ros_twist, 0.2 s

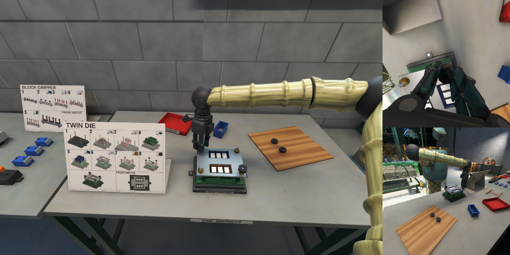R 676 -53 141, 0 0 -100, 81 -58 0, 31. Base. Camera 136 -3 659, 79 -1 -62, -1 -100 0

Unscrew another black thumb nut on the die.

twist: {linear: {x: 0.000, y: 0.000, z: 0.000}, angular: {x: 0.00, y: 0.00, z: 0.01}}
gripper: {position: 0.020}
cmd_vel: {linear: {x: 0.000, y: 0.000}, angular: {z: 0.00}}
